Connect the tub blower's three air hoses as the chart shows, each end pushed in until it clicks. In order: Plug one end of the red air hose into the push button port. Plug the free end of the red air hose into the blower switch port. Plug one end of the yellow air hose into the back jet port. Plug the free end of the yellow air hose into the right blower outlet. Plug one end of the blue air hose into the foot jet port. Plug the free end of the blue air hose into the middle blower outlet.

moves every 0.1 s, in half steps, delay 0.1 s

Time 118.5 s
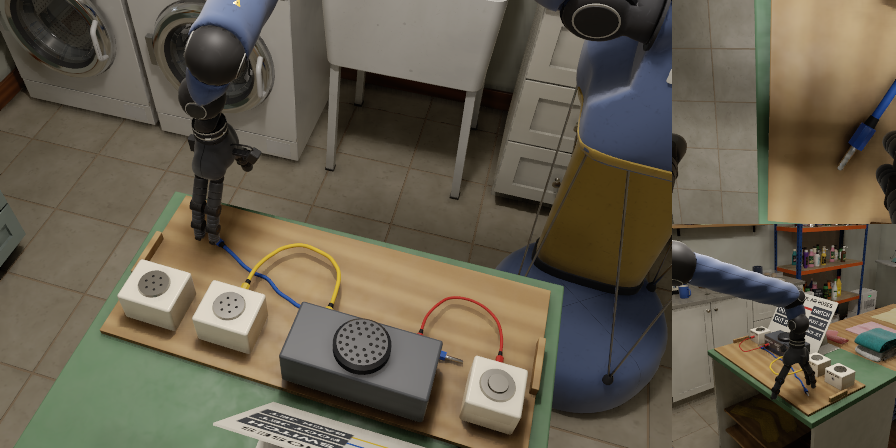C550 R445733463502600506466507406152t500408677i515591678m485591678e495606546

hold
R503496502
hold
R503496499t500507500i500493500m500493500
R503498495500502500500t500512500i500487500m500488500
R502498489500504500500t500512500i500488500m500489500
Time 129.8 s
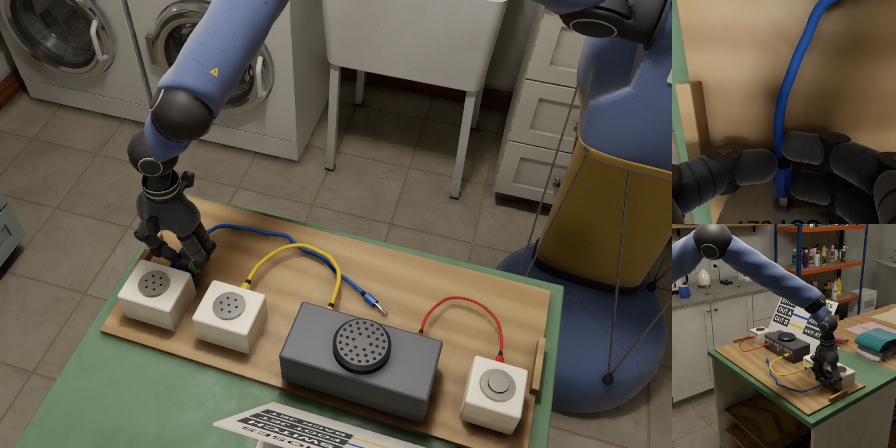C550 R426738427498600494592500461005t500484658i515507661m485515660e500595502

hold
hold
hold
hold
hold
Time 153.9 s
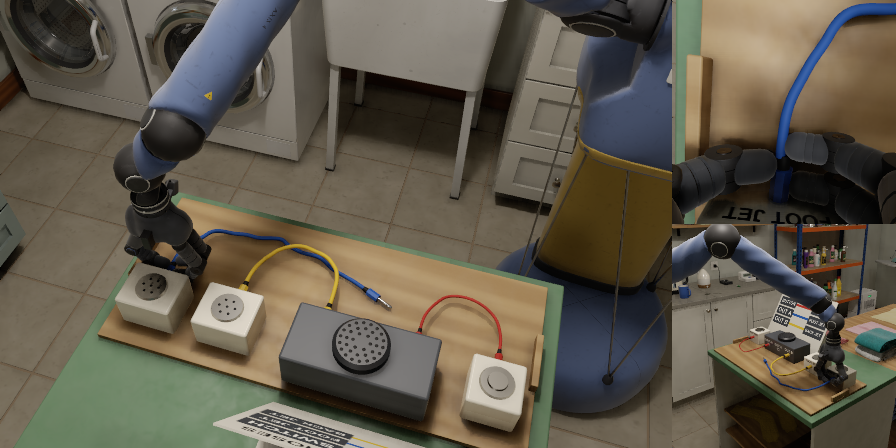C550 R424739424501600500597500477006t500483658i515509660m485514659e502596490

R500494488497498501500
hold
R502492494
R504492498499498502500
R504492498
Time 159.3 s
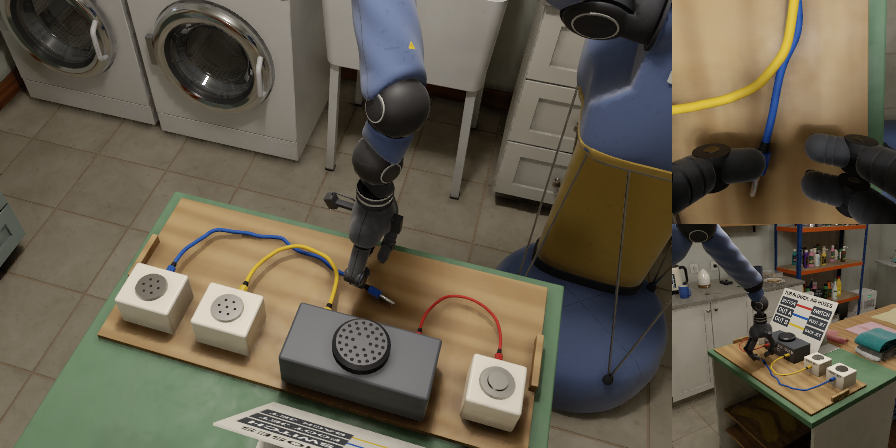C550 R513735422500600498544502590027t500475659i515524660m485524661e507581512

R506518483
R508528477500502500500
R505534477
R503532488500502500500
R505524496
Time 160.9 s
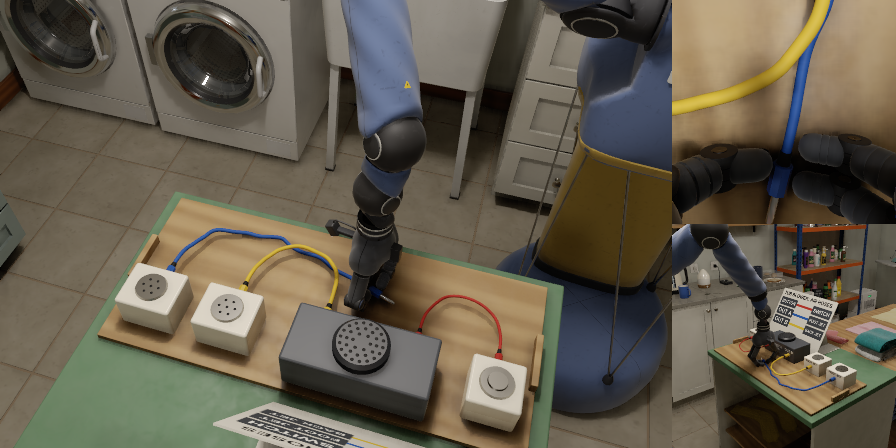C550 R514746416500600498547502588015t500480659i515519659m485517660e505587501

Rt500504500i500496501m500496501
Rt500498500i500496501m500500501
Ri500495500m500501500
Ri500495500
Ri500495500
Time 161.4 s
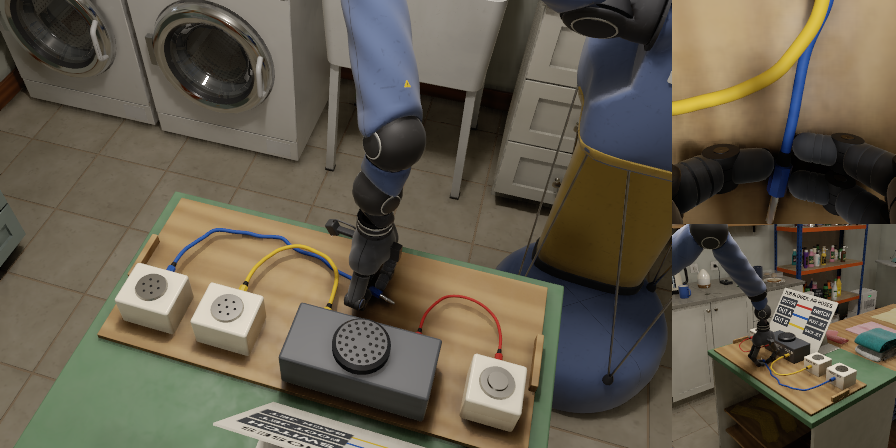C550 R514746417500600498547502588012t500480659i515515660m485514660e505587501

Ri500495500
Ri500495500
Ri500495500
Ri500495500
Rt500502500i500499500m500499500
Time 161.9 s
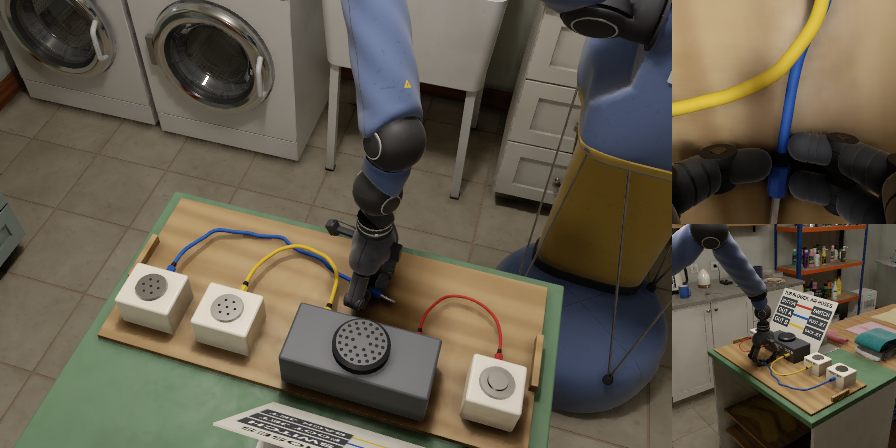C550 R514746417500600498547502588012t500479659i515512660m485515660e505587501

Rt500508496i500495497m500495497
Rt500514493i500490495m500490495
Rt500517490i500486492m500487493
Ri500487493
hold
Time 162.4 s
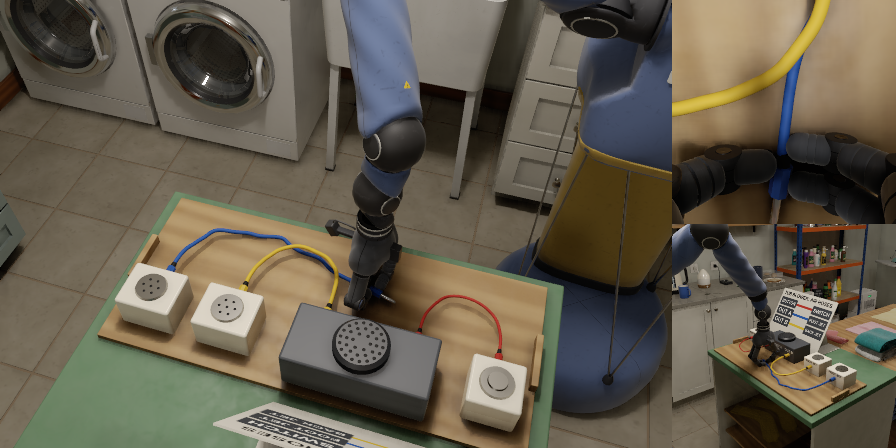C550 R514746416500600498547502588006t500483657i515510659m485514659e505587501

Rt500515492m500487494
Ri500487494
hold
R502498501
R503490499
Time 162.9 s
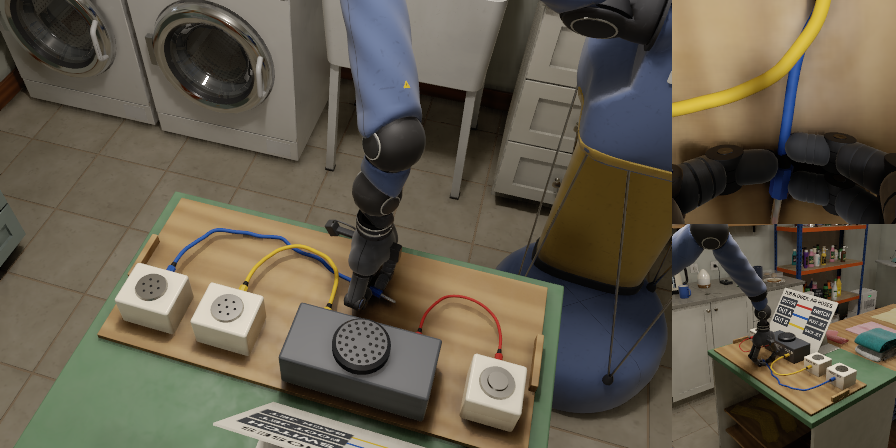C550 R514746416500600498547502588006t500484658i515510659m485514659e505587501

R503478499
R502460497500506500500t500514492
R502448497500514500500t500511494i500490495m500489495
R508456495500530500500t500512494
R513470491500544500500t500514492i500488493m500487494
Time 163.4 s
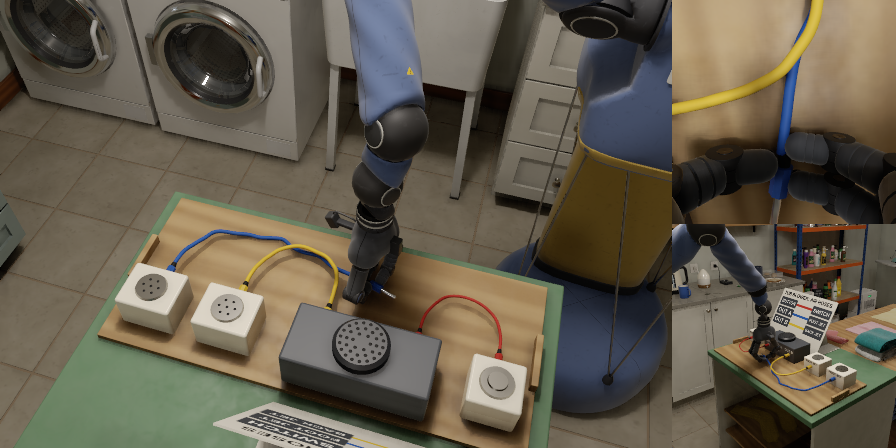C550 R513739416500600498552502586005t500484658i515510660m485514660e507583504

R511484490501550498500t500515491i500487492m500486493
R511488490501552498500t500516491i500486492
R513492491500550500500m500485492
R512496493500550500500
R510498492500550500500
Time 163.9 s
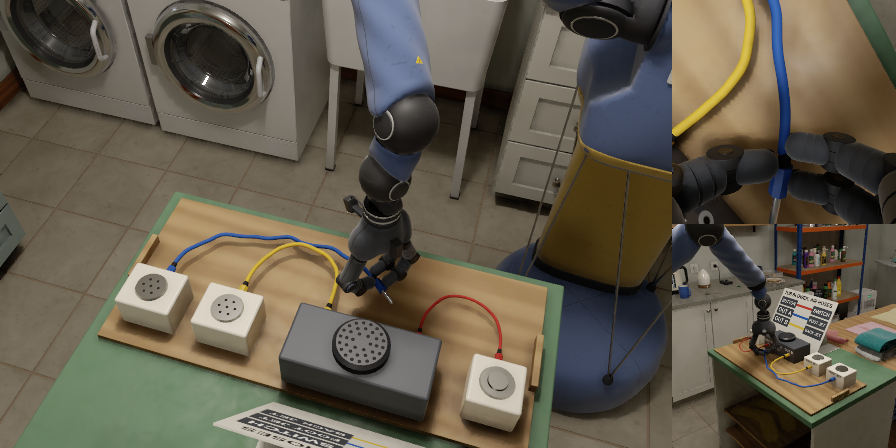C550 R516734413500600498585502553005t500484658i515510660m485513660e506584505

R508498491500550500500
R509500489499550497500
R509502489499548497500
R509504489500548500500
R509504489500544500500
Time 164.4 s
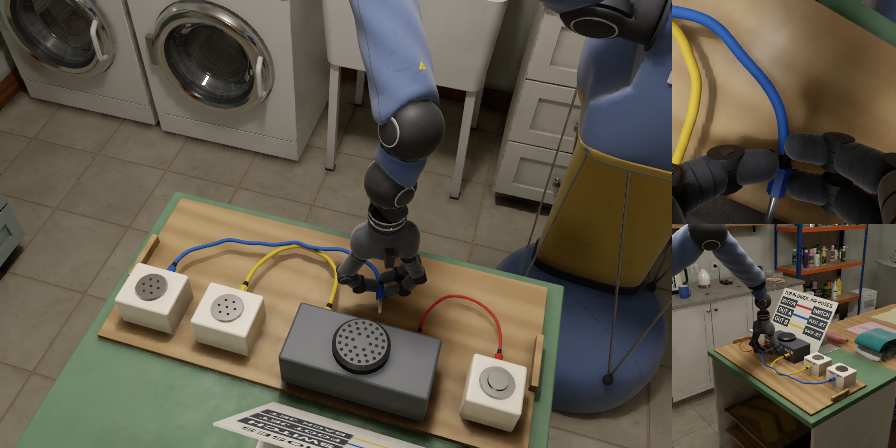C550 R518735410500600498600500507004t500485658i515510661m485512660e504588503

R508502491500534500500
R507500493500524500500t500517490i500485490m500487493
R505500496
Ri500485490
R503496499500498500500m500486493
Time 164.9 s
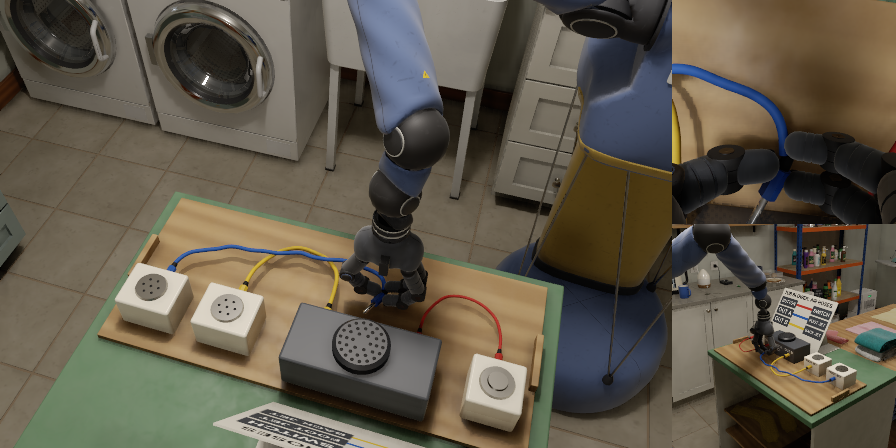C550 R519737408499600498597500477003t500485658i515509661m485511660e503590501

hold
Ri500495498
R503496502500498500500
R503496507503490499500
R501496510504480500500
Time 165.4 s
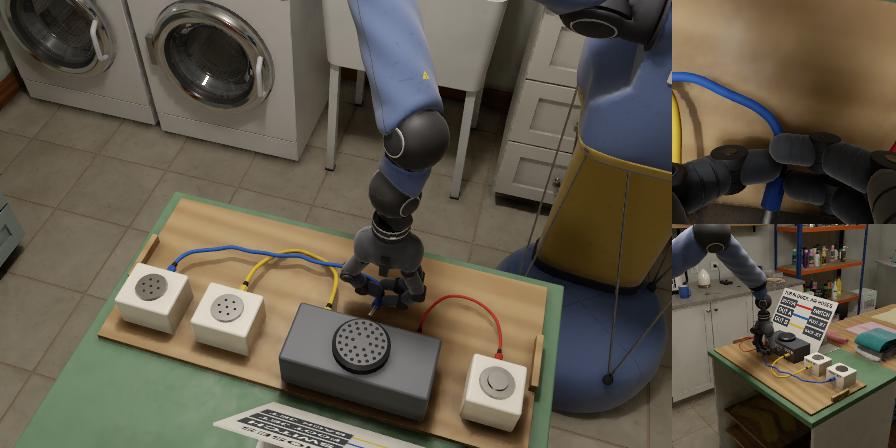C550 R519737408499600498598500478000t500487658i515499656m485511659e504589500

R499496513507468500500
R498496518510458499500
R497496519511454502500
R497498519511452502500e502502482
R497500519512450503500e493516486
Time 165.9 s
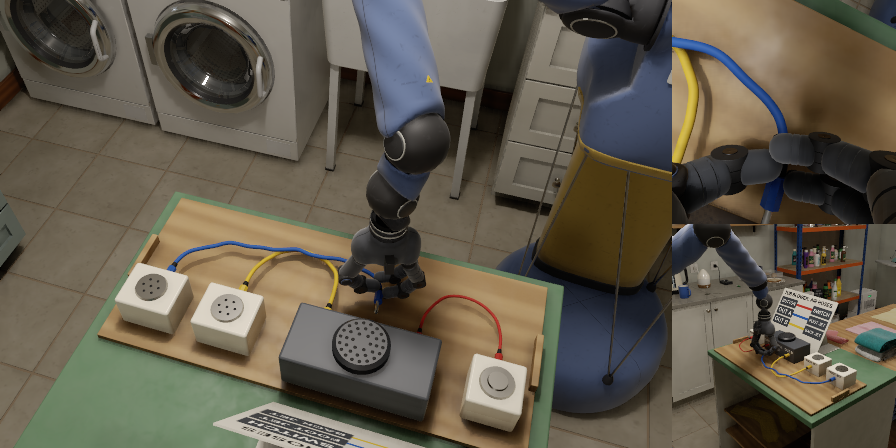C550 R517737412499600505599501511000t500487658i515499656m485511659e507585496

R494502520511452505500e500508481
R496500517510452507500e497512482
R497498515512452508500t500516490i500494497m500485494e497510482
R496502514511452509500e500508478
R495502511510452511500e492520483
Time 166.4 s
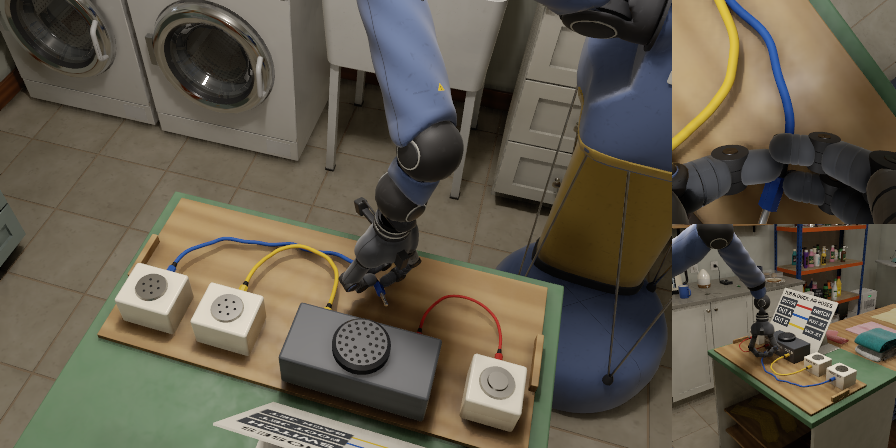C550 R515737417490599513583501556000t500487659i515499656m485510659e507587493

R495506511510452511500t500517489i500493496m500484493e496514481
R495510511510452511500
R495514508507456512500e501506479
R496518507505462510500e482534495
R497518505503476507500t500518487i500492495m500484492e479538499
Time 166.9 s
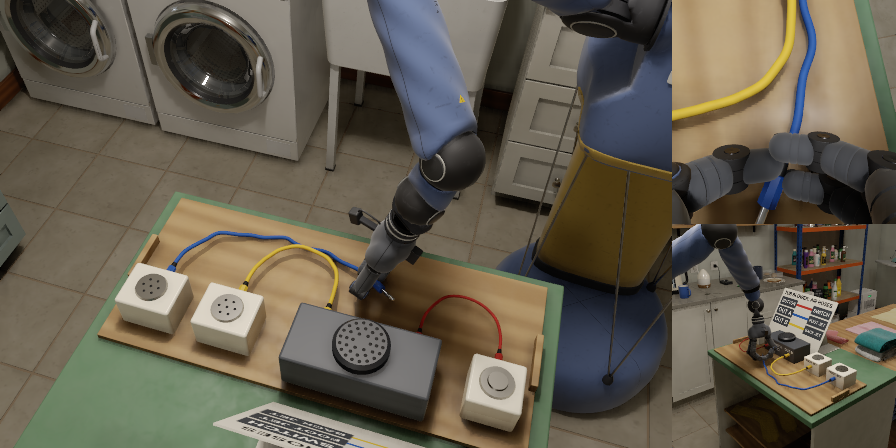C550 R513740419474596513549502587000t500488660i515499657m485510660e507588488

R499512502
Rt500516489i500493496
Rt500513491i500496497m500487494
Rt500510493i500499499m500490496
Rt500509494
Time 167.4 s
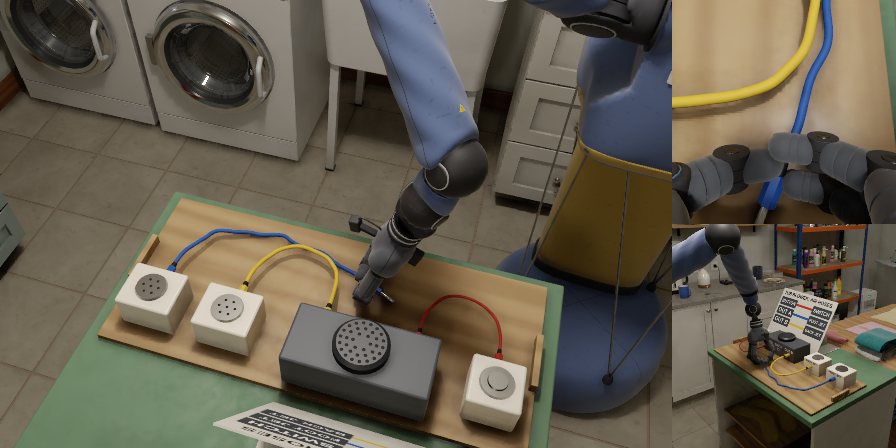C550 R512744420470595511540502592000t500488660i515498658m485510660e505593487

hold
hold
R503498499
R504498498
hold
hold
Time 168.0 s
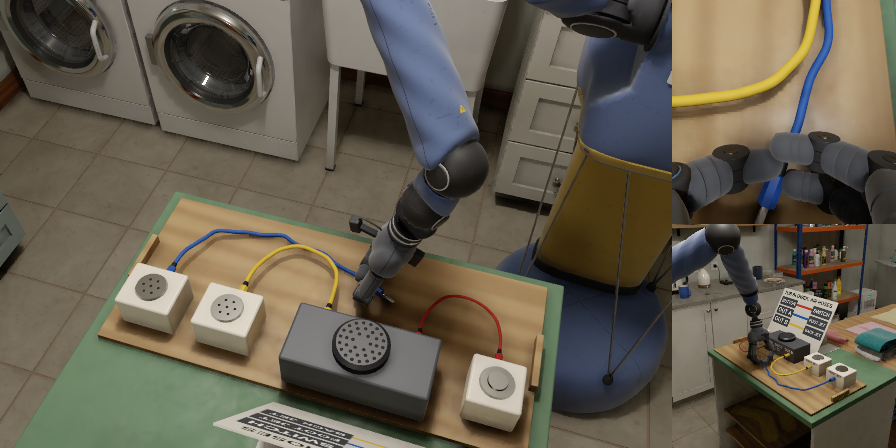C550 R512744420470595511540502592000t500487660i515499658m485510660e505593487

R502496501
hold
Rt500508494i500501499m500493497
Rt500499497i500510501m500501498
Rt500491498i500520502m500510499
Rt500488500i500517502m500513500
Rt500489501i500516502m500513501
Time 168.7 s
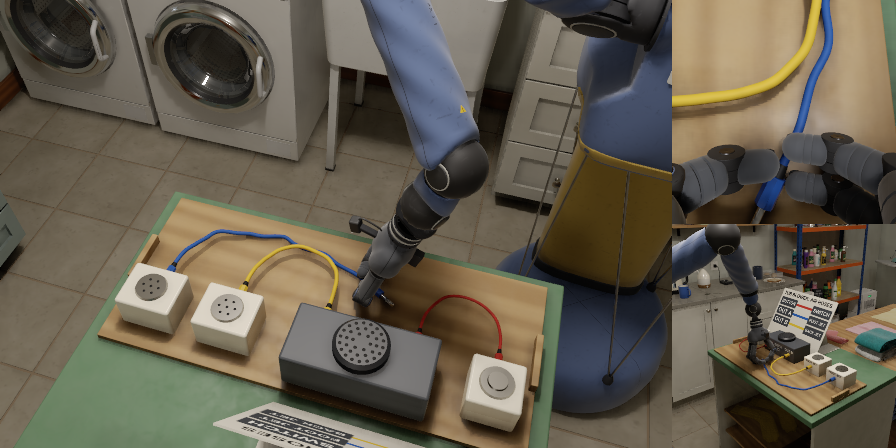C550 R512744419470595511540502592009t500483658i515512659m485515659e505593487

Rt500494500i500509501m500507501
Rt500498499
hold
hold
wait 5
R502494501498500499500
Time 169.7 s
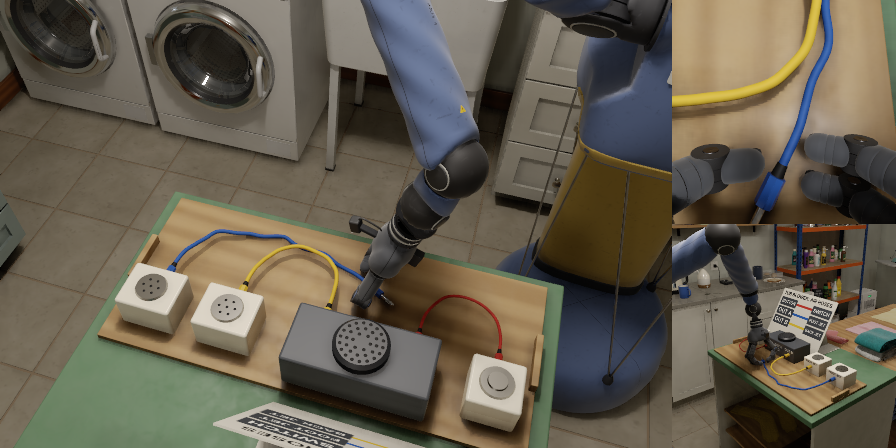C550 R512744419470595511540502592027t500474658i515524660m485524660e505593487

R503488499496500495500
R504484500495500490500
R506482502494502484500
R507482500491506480500
R508484498488508478500
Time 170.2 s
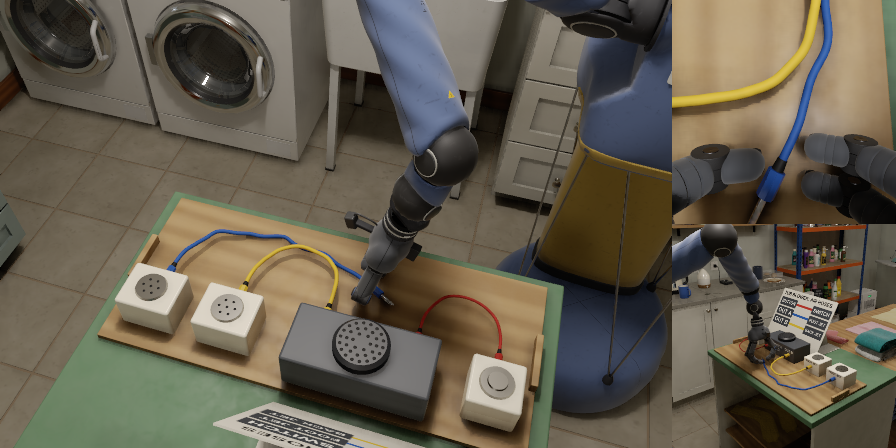C550 R513741419477597508540502591027t500474658i515524660m485524660e502594496

R507488497488508478500
R508490498490508479500
R508492498492508483500
R507494500495506490500
R506496499496502495500
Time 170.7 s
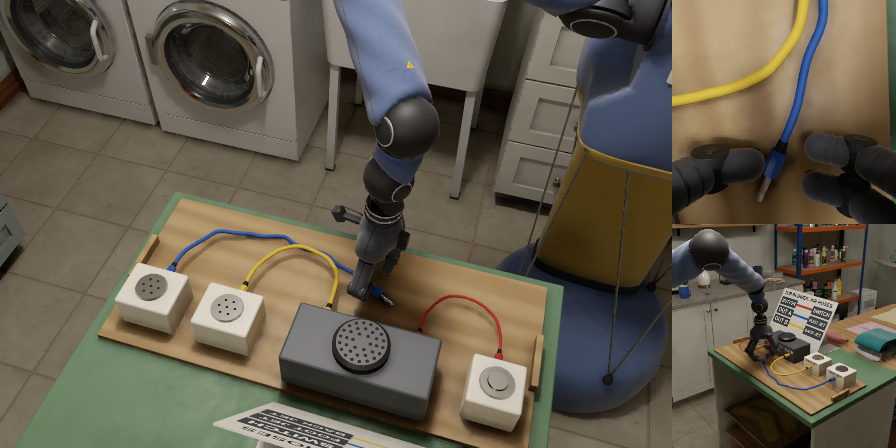C550 R515739418497600499548502588027t500474658i515524660m485524660e496601513

hold
hold
hold
R500500500500506500500
R498506499500512500500
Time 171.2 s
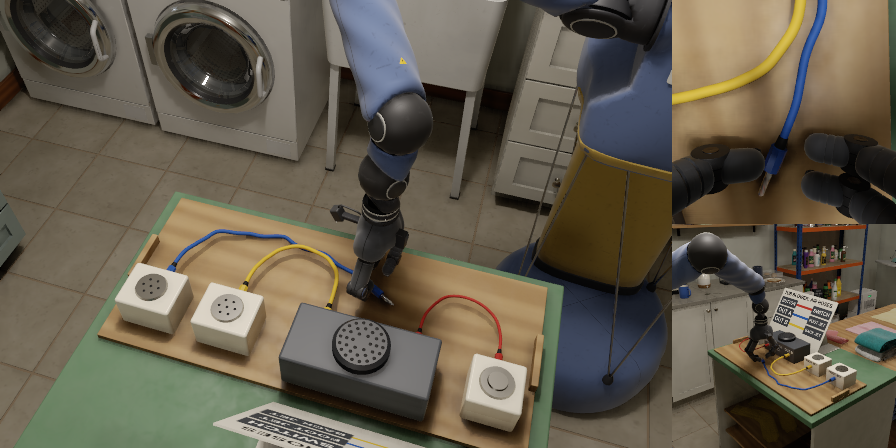C550 R515739418499600498549502587027t500474658i515524660m485524660e495603515

R499514497500516500500
R499522497500516500500
R501524498500510500500
R503518499498504499500
R503512502
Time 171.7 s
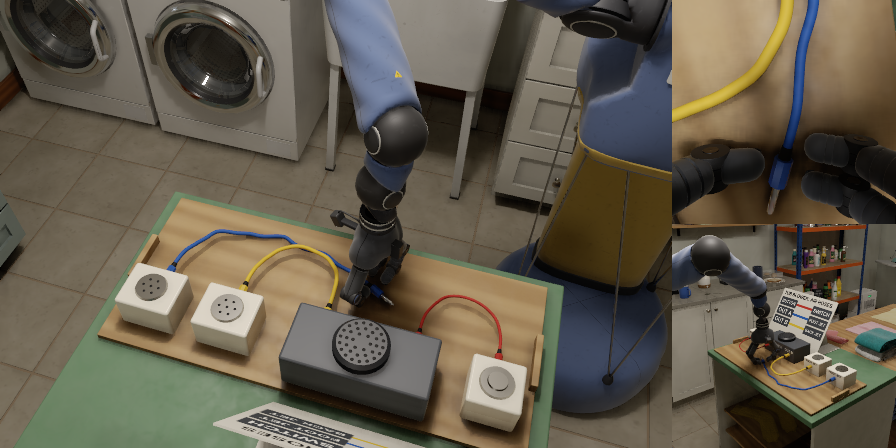C550 R514744417499600498559502581027t500474658i515524660m485524660e494605512

R503506502
hold
hold
R506500499t500507500i500496500m500495500
hold
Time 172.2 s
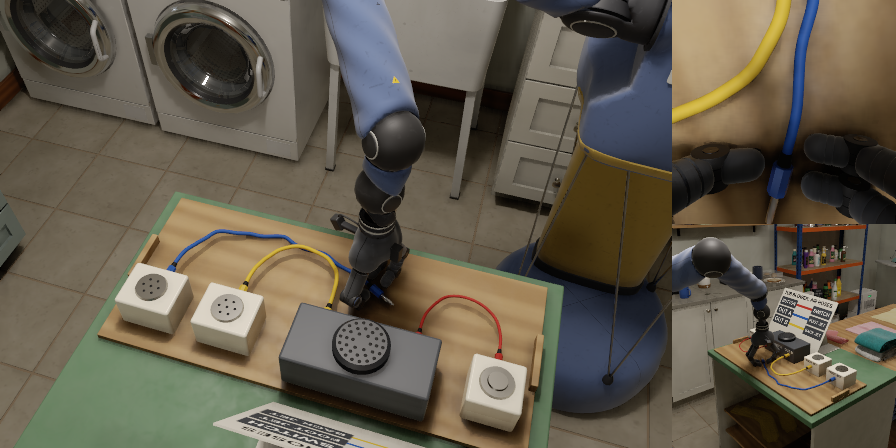C550 R515746417500600498559502580027t500475658i515523660m485524660e494606512

R506500499i500496500
Rt500503500i500496501m500496500
Ri500496501m500496500
Rt500502500i500496501m500496501
Rt500503500i500496500m500496500
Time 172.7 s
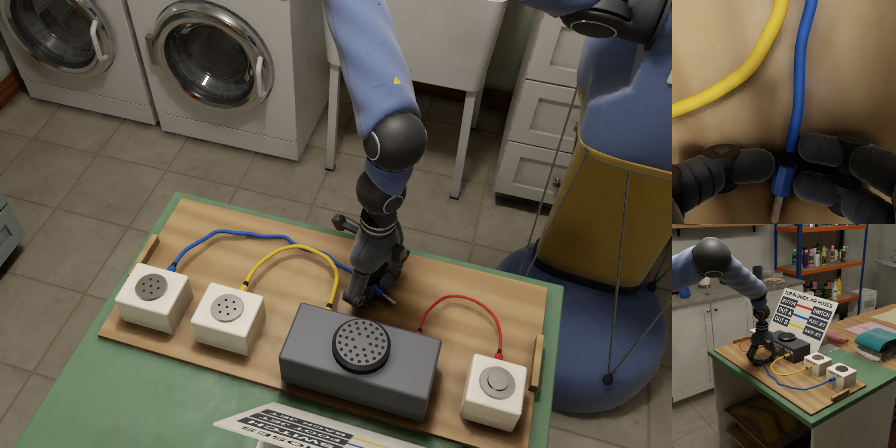C550 R515746417500600498559502580014t500482658i515519660m485517660e494606512

Rt500503500i500495500m500500501
Rt500499500m500501500
Rt500498500i500495500
hold
Ri500495500
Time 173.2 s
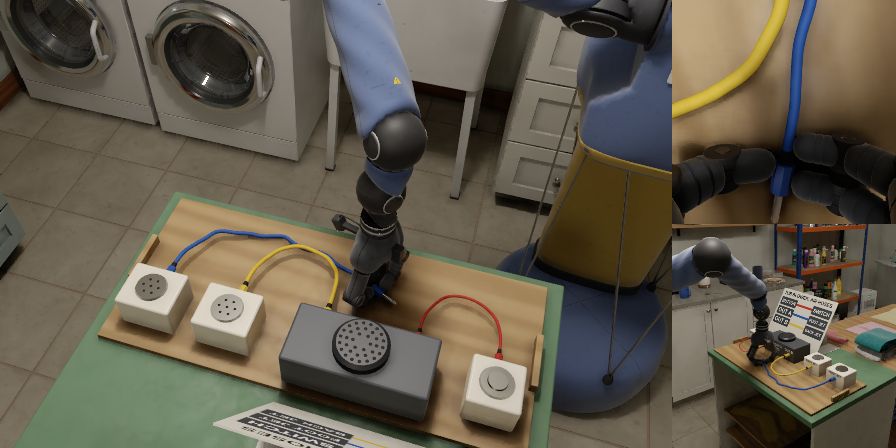C550 R515746417500600498559502580012t500482659i515515660m485517660e494606512

hold
R503500499500500500500i500495500
hold
Ri500495500
hold
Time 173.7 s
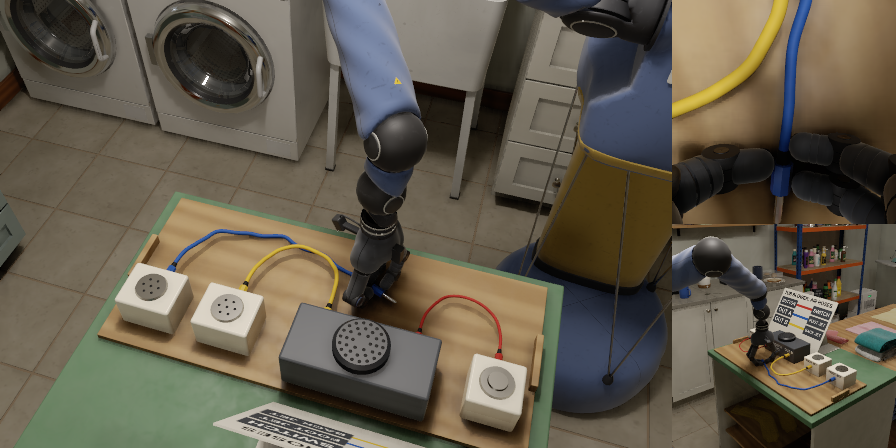C550 R515746417500600498560502580011t500481659i515513660m485517660e494606511

Ri500495500
Ri500495500
Ri500499500
Rt500507496i500495497m500495498
Rt500513492i500490494m500490495
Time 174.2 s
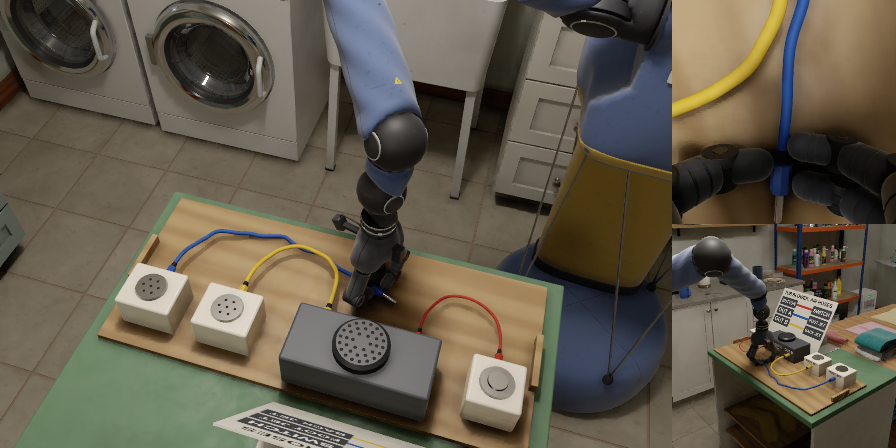C550 R515746417500600498560502580011t500481659i515512660m485517660e494606511

Rt500517490i500486492m500487493
Rm500488494
hold
Rt500514492
Ri500486494
R502496501
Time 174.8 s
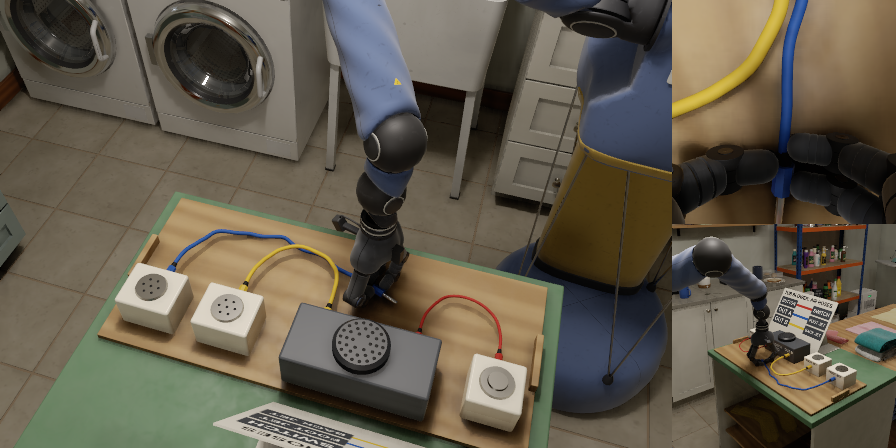C550 R515746417500600498560502580006t500484657i515511659m485515659e494606511

R499490502e495508508
R499478502e497504512
R503460502500504500500t500512493i500488494m500490495e502494516
R506444502500510500500t500511495i500490495m500491496
R507440500500522500500t500511494i500489494
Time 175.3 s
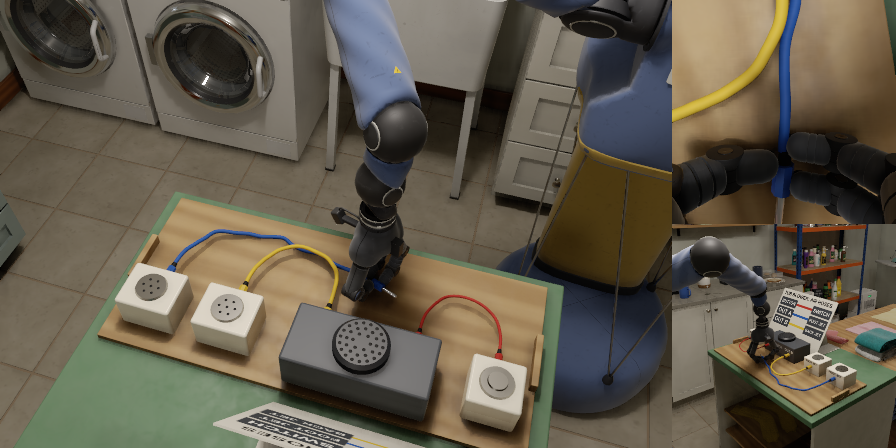C550 R515738417500600497563502578007t500484658i515511660m485515659e494604515

R508444495500534500500t500513493i500487493m500489495
R507460490500542500500t500515491i500486492m500488494
R505478489503546499500t500516491m500487494
R505492489501548498500
R506498487500546500500i500485492e495510490
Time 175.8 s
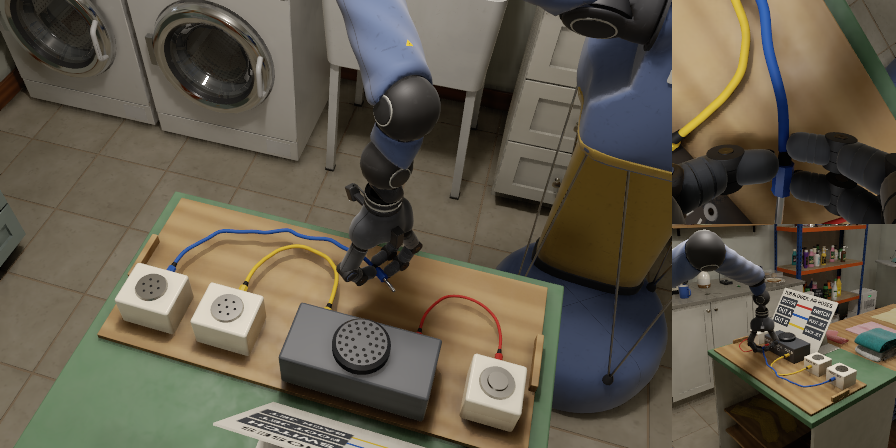C550 R516730415500600498586501551006t500485658i515511660m485515660e496601516

R506498487500548500500e495512485
R508498484500548500500e496510483
R508504484500548500500
R507508485498546499500
R507512485498544499500t500513493i500488494m500489495
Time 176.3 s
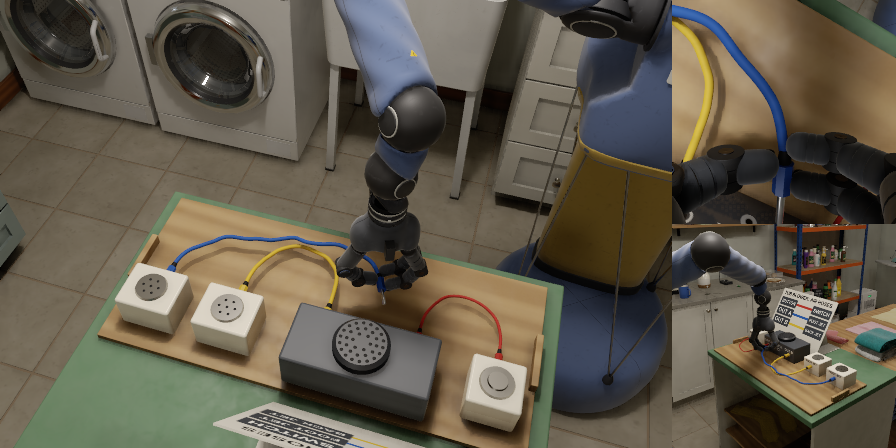C550 R517731411499600498600501507006t500485658i515511660m485515660e495602511

R506518487499542497500t500511494i500489494m500490495
R506518487500532500500
R506514494500518500500i500489494
R506506499498508499500t500512493
Rt500514492i500487493m500488494
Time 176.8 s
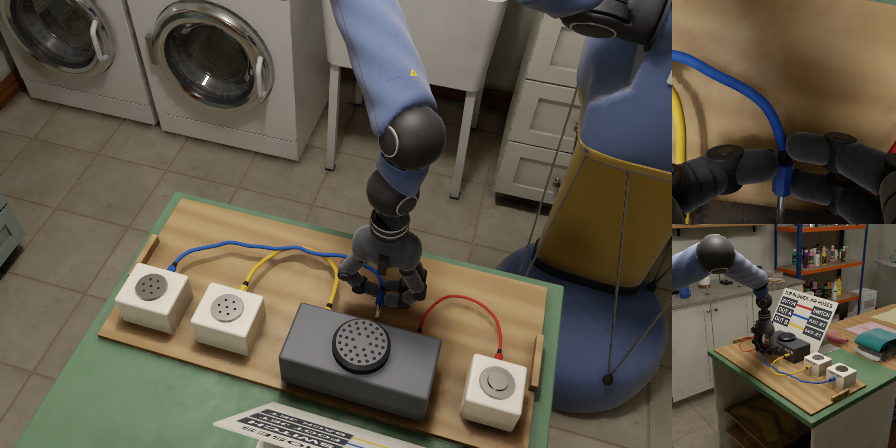C550 R518736408500600498598500478006t500484658i515511660m485515660e495604506

Rt500516491i500486492m500487493
Rt500516490m500486492
Ri500486492
R503498499502502501500
R499498497502506501500
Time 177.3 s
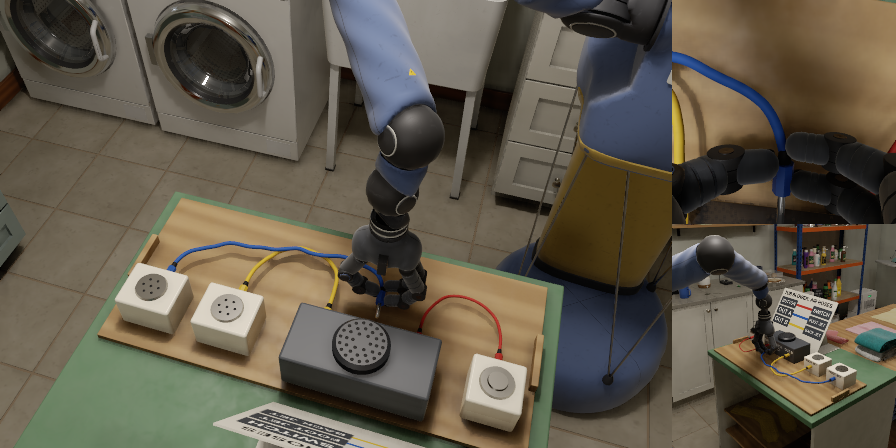C550 R518736408500600498598500478006t500485658i515510660m485515660e495605507

R500498493503510499500
R498498492501508498500
R499498490500506500500
R499498490502506501500
R499498490
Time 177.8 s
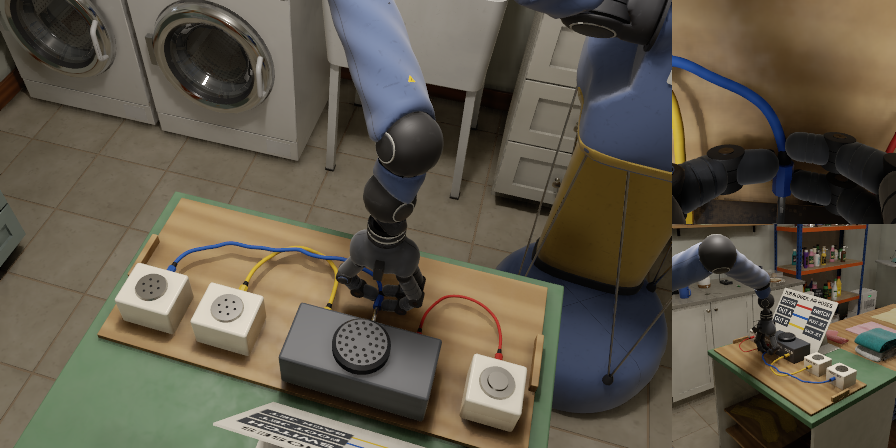C550 R517736406500600499596500472006t500485658i515510660m485515660e495604504

R499498490500504500500
R498498492
R498500492500502500500
R500502493
R501502491
